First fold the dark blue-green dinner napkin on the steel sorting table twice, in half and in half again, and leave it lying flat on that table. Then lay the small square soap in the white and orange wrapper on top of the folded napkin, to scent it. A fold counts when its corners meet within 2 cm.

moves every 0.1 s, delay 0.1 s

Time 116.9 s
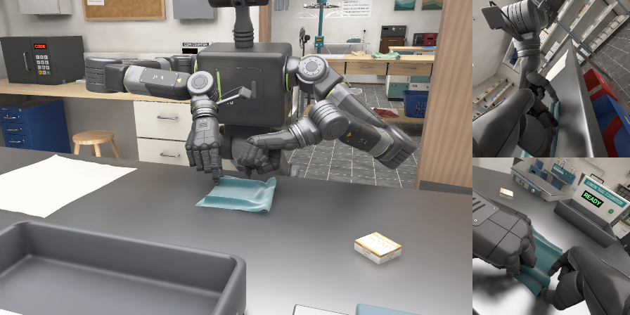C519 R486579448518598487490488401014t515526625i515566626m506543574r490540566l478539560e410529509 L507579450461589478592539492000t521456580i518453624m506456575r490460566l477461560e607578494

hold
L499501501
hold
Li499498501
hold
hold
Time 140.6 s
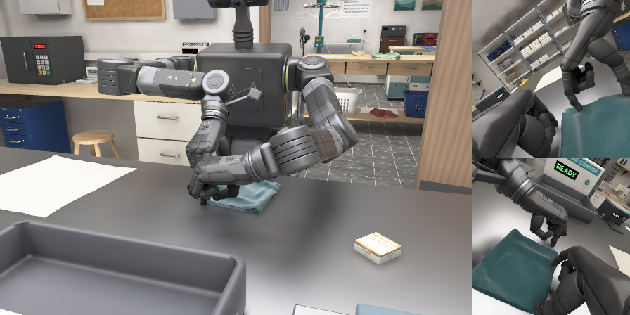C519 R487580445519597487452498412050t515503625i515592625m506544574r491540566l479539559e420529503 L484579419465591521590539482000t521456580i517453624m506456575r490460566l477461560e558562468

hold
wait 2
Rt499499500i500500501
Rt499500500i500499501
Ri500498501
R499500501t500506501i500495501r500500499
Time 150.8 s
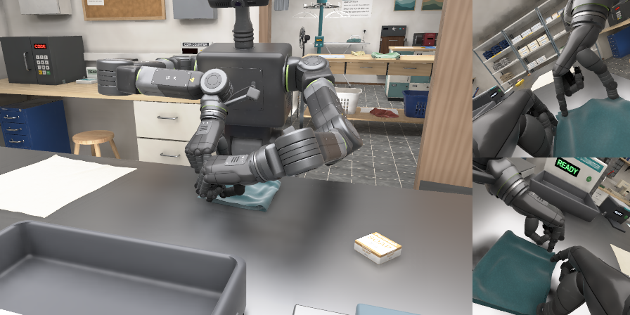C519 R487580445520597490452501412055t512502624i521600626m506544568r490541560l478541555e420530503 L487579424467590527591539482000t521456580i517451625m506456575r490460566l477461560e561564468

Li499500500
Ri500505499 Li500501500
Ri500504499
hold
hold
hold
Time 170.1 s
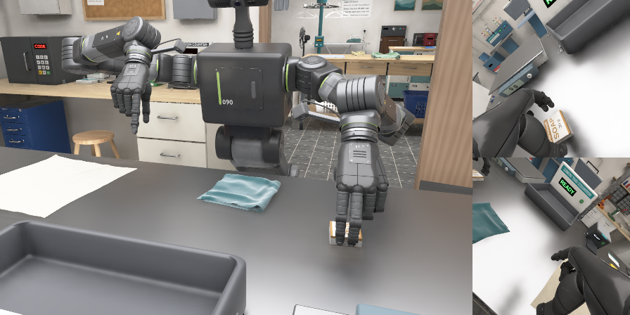C519 R440551467502600498488498401058t512502624i522605625m506544568r490541560l478541555e383519538 L543576387500600504522496598070t515496625i524411626m506410626r490460566l479461560e593555473

L500504501
L500502502
L500500502
L500499501
hold
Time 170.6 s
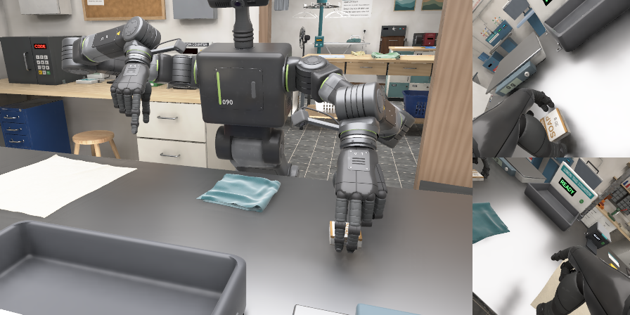C519 R440551467502600498488498401058t512502624i522605625m506544568r490541560l478541555e383519538 L543578387500600504522496598070t515496625i524411626m506410626r490460566l479461560e593556473

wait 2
Lt500495500i500503500m500505500
hold
Li500503500m500505500
Lt500496500i500503500m500505500
Lt500496500i500503500m500505500
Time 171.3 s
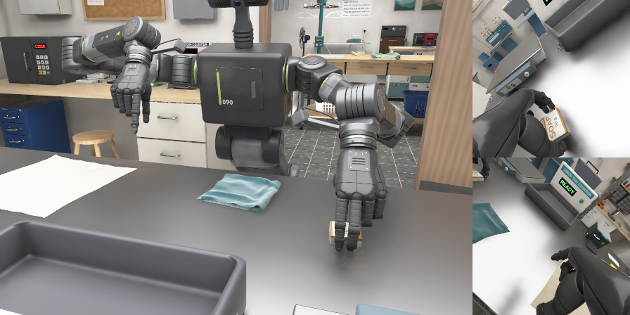C519 R440551467502600498488498401058t512502624i522605625m506544568r490541560l478541555e383519538 L543578387500600504522496598060t515491625i524415626m506417626r490460566l479461560e593556473

Lt500496500i500503500m500505500
Lt500496500i500504500m500505500
Lt500496500i500504500m500505500
Lt500496500i500504500m500505500
Lt500501500i500505500m500501500
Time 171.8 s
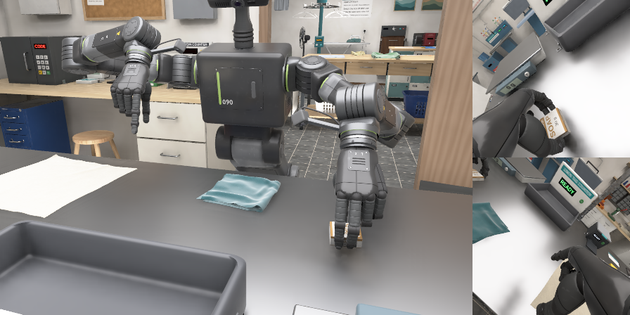C519 R440551467502600498488498401058t512502624i522605625m506544568r490541560l478541555e383519538 L543578387500600504522496598049t516486625i524420626m506423626r490460566l479461560e593556473

Li500505500
Li500506500
Li500506500
Lt500495499i500502499m500503499
Lt500490499i500502499m500505499r500500497l500500498
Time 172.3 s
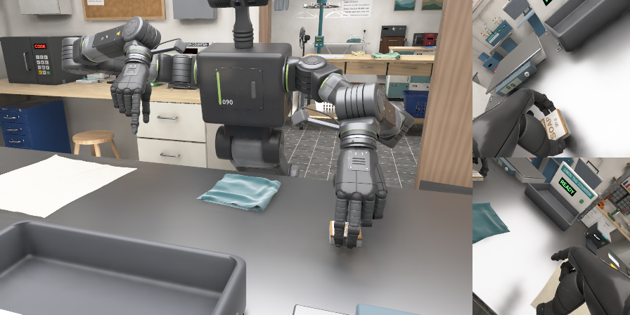C519 R440551467502600498488498401058t512502624i522605625m506544568r490541560l478541555e383519538 L543578387500600504522496598048t515488624i524426626m506425625r490460566l479461560e593556473

hold
Li499504499r500500497l501500497
Lr500500497
L500498501l501499498
L500497501r500500497l500500498
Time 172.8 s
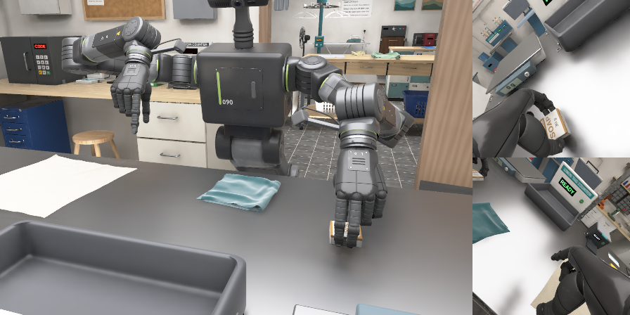C519 R440551467502600498488498401058t512502624i522605625m506544568r490541560l478541555e383519538 L543578387500600504522496598046t515486624i524425625m506425625r490459561l479461556e593556473

L500495501
L499494501i500504500r500499497l500500498
L499495502
L500496502
L501497501t501492500m500504499r500499499l500499499
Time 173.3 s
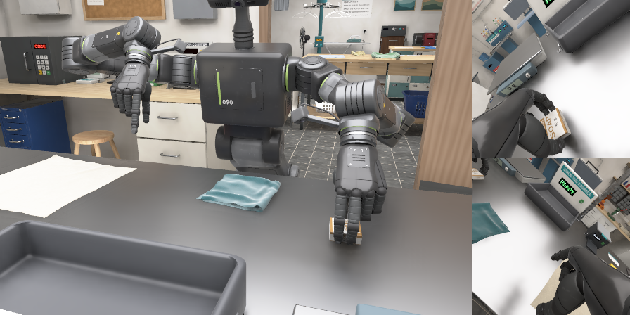C519 R440551467502600498488498401058t512502624i522605625m506544568r490541560l478541555e383519538 L543577387500600504522496598047t515486624i524425626m506425625r490459558l479460553e592555473

hold
hold
hold
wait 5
L498497503
L497495504
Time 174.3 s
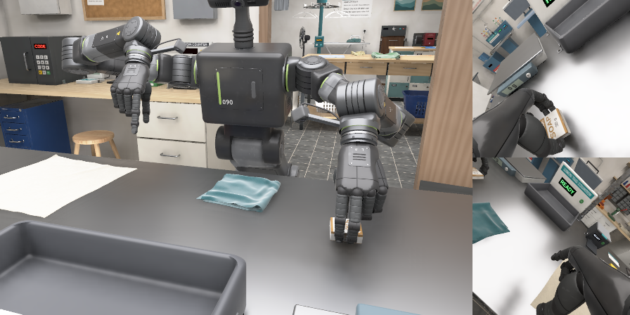C519 R440551467502600498488498401058t512502624i522605625m506544568r490541560l478541555e383519538 L543576387500600504522496598046t515486625i524425626m506425625r490458558l478459552e593555473

L495493507500501500500
L494491509e502495499
L491489511500501500500
L489488513500501500500
L487489515500502500500
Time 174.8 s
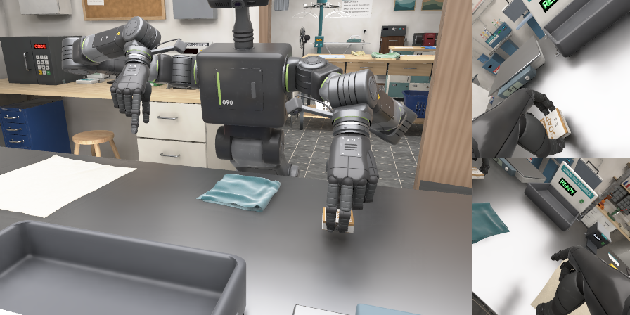C519 R440551467502600498488498401058t512502624i522605625m506544568r490541560l478541555e383519538 L539572392500600504523496597046t515486625i524425626m506425625r490458558l478459552e593554473

L486492516500502500500
L486495517501502500500
L485496518501502500500
L484496518500502500500
L484496519500502500500
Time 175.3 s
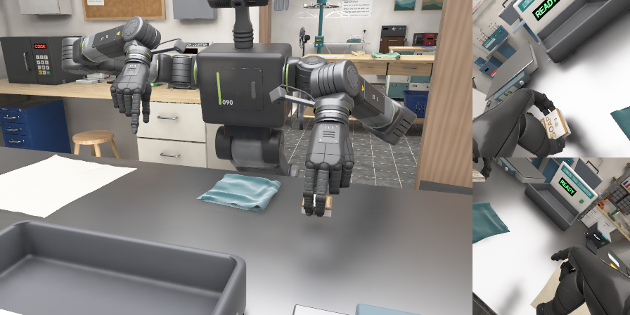C519 R440551467502600498488498401058t512502624i522605625m506544568r490541560l478541555e383519538 L532570400501600504527496596046t515486625i524425626m506425625r490458558l478459552e593554473

L484497519500502500500
L483497520500502500500
L482498520
L482499520500502500500
L483499519
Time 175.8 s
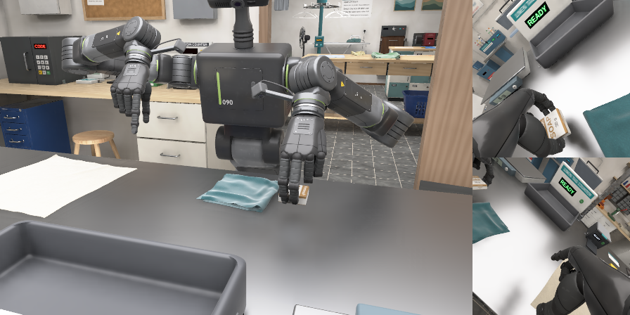C519 R440551467502600498488498401058t512502624i522605625m506544568r490541560l478541555e383519538 L523569409501600504529496596046t515486625i524425626m506425625r490458558l478459552e592555473

L484498519500502500500
L484498519501502500500
L484499518501502500500
L484499518500502500500
L483499520500502500500e494500498
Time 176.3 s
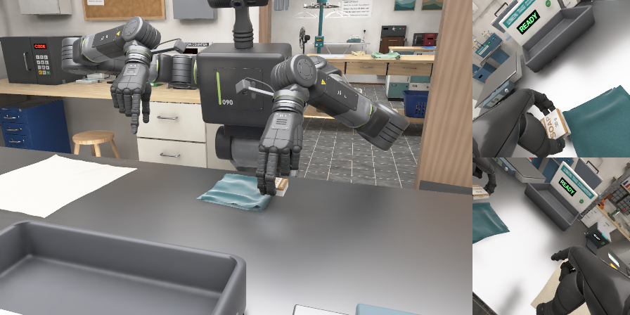C519 R440551467502600498488498401058t512502624i522605625m506544568r490541560l478541555e383519538 L514569419501600504533496594046t515486625i524425626m506425625r490458558l478459552e588557471

L482500521500502500500
L482500520500502500500
L482502519500502500500
L484502517500502500500
L487502515
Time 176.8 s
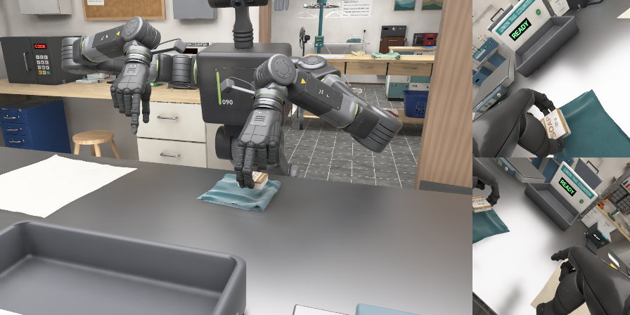C519 R440552467502600498488498401058t512502624i522605625m506544568r490541560l478541555e383519538 L505570429501600504536496593046t515486625i524425626m506425625r490458558l478459552e584558470

L489503513500502500500
L492506510
L495509507t502492499l500499500
L497508505
L498506504500501500500
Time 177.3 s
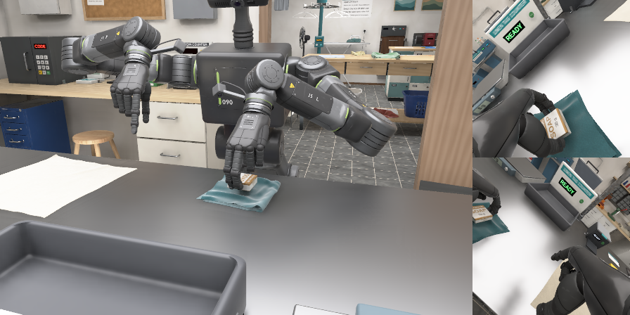C519 R440551467502600498488498401058t512502624i522605625m506544568r490541560l478541555e383519538 L500574433502600504538496593046t517486625i524425626m506425625r490458557l478459552e582561470

hold
hold
hold
Lt499492499
hold
L502499500
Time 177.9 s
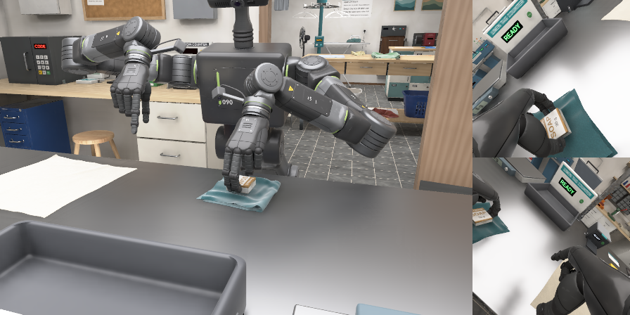C519 R440551467502600498488498401058t512502624i522605625m506544568r490541560l478541555e383519538 L500575434502600504539496592046t516486624i524425626m506425625r490458557l478459552e582561471

hold
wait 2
L500499501
L500500501
L500501501
L500502501
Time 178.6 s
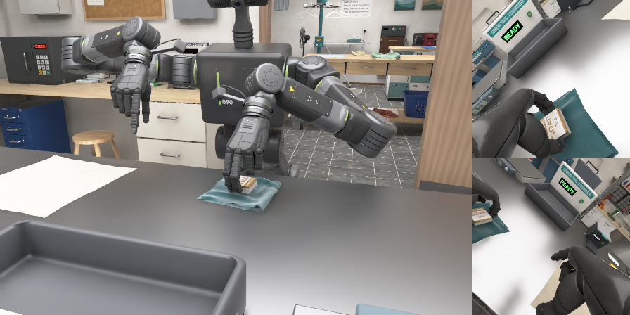C519 R440551467502600498488498401058t512502624i522605625m506544568r490541560l478541555e383519538 L500575433502600504539496592046t516486624i524425626m506425625r490458557l478459552e582561471

L501501501
L501501501
hold
L500500501
L500500501
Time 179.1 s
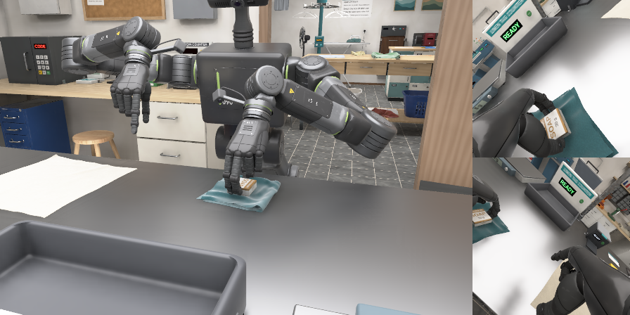C519 R440551467502600498488498401058t512502624i522605625m506544568r490541560l478541555e383519538 L500576433502600504539496592046t516486624i524425626m506425625r490458557l478459552e582562471

hold
L500500501
L500501501
hold
hold
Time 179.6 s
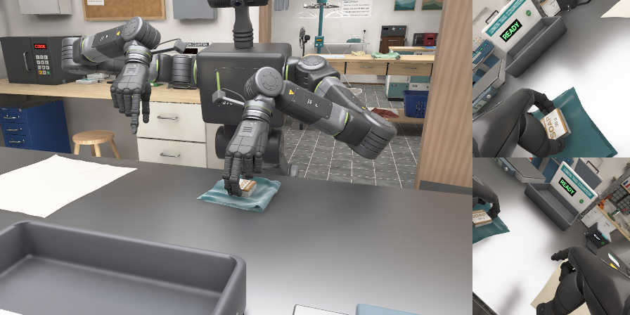C519 R440551467502600498488498401058t512502624i522605625m506544568r490541560l478541555e383519538 L500577434502600504539496592046t516486624i524425626m506425625r490458557l478459552e582562471

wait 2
Lt500496500i500502500m500502500
Lt500499500i500501500m500501500
Lt500501500i500499500m500499500
Lt500502500i500498500m500498500
Lt500502500i500497500m500497500
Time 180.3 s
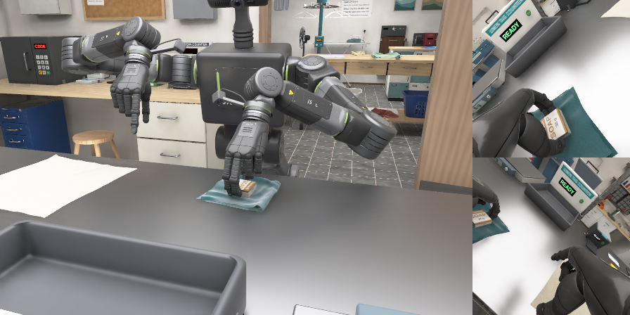C519 R440551467502600498488498401058t512502624i522605625m506544568r490541560l478541555e383519538 L500577434502600504539496592050t516488624i524424626m506424626r490458557l478459552e582562471

Lt500503500i500497500m500497500
Lt500506500i500491500m500492500r500501502l500500502
Lt500503500r500503503l500500503
Lr500501506l501502505
Lt499499500r500500505l500501503
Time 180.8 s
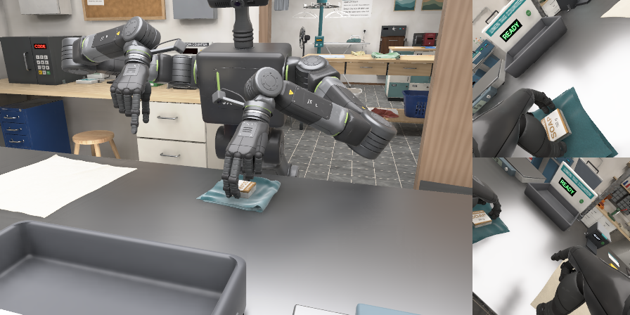C519 R440551467502600498488498401058t512502624i522605625m506544568r490541560l478541555e383519538 L500577434502600504539496592063t516493625i524414626m506415626r490460561l478459556e582562471

hold
Lr500500502l500500502
Lr500500502
hold
Ll501501501
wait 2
L501496501
L501493500
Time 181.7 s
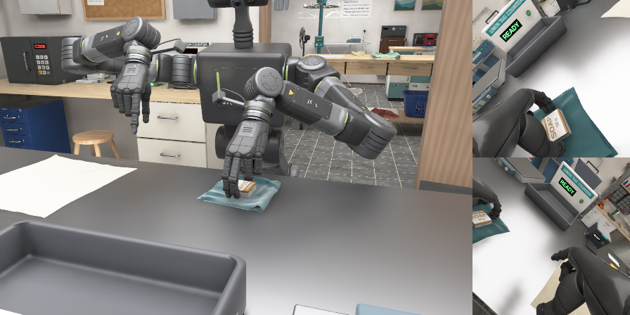C519 R440551467502600498488498401058t512502624i522605625m506544568r490541560l478541555e383519538 L500577434502600504539496592063t515492625i524414626m506415626r490460566l479461560e582562471

L500487500
L500483501
L502479502
L505477501
L508478501
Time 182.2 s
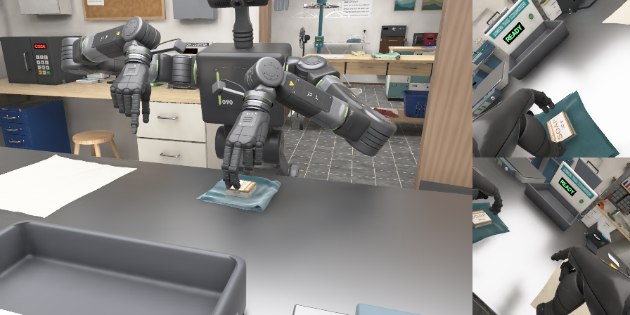C519 R440551467502600498488498401058t512502624i522605625m506544568r490541560l478541555e383519538 L501569434502600504539496592063t515492625i524414626m506415626r490460566l479461560e581558469

L511480500
L512483500e508489499
L514484500
L516485501
L517485501
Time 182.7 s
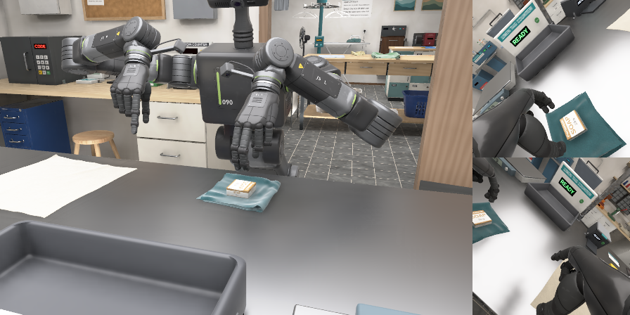C519 R440552467502600498488498401058t512502624i522605625m506544568r490541560l478541555e383519538 L506561433502600504539496592063t515492625i524414626m506415626r490460566l479461560e584554469

L519486501
L521487501
L524489501
L526490500
L528491501
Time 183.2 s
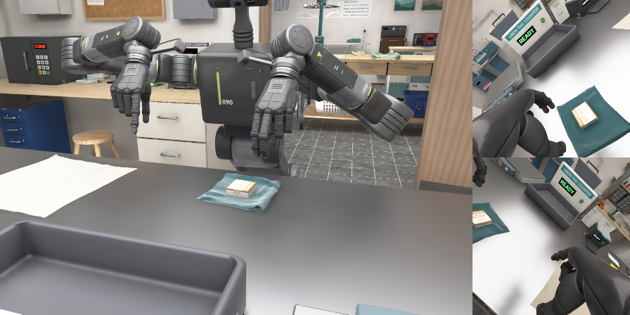C519 R440551467502600498488498401058t512502624i522605625m506544568r490541560l478541555e383519538 L516555433501600504539496592063t515492625i524414626m506415626r490460566l479461560e591551471

L529491502
L530493502
L530494501
L528495501
L525497500
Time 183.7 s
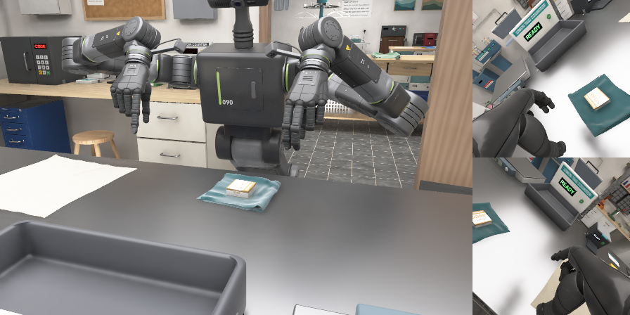C519 R440551467502600498488498401058t512502624i522605625m506544568r490541560l478541555e383519538 L533551434501600504539496592063t515492625i524414626m506415626r490460566l479461560e606550479

L519498500
L513498501
L506499501
hold
hold
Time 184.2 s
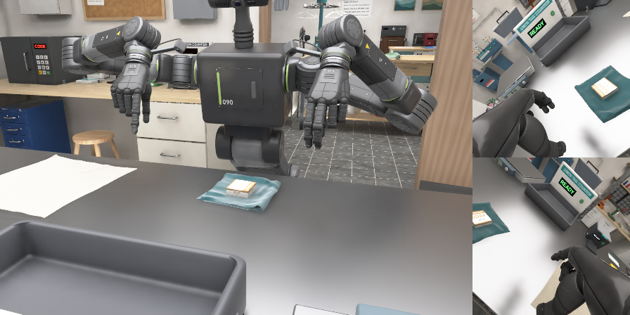C519 R440551467502600498488498401058t512502624i522605625m506544568r490541560l478541555e383519538 L540551434501600504539496592063t515492625i524414626m506415626r490460566l479461560e610549482

hold
hold
hold
hold
L499499502
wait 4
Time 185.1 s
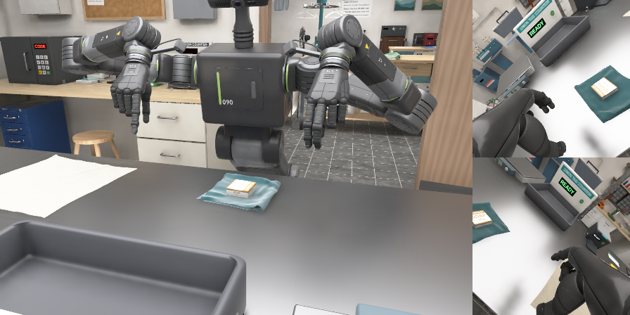C519 R440551467502600498488498401058t512502624i522605625m506544568r490541560l478541555e383519538 L540551434502600504539496592063t515492625i524414626m506415626r490460566l479461560e610549482

hold
hold
hold
hold
hold
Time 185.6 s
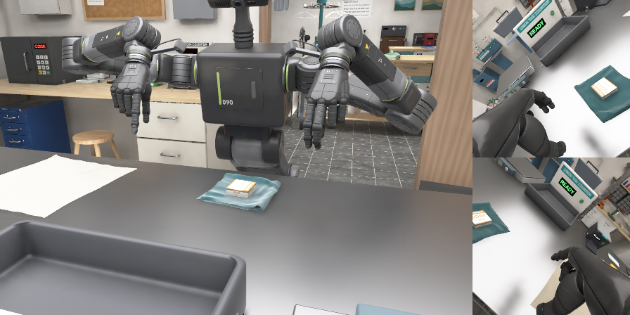C519 R440551467502600498488498401058t512502624i522605625m506544568r490541560l478541555e383519538 L540551434502600504539496592063t515492625i524414626m506415626r490460566l479461560e610549482

done
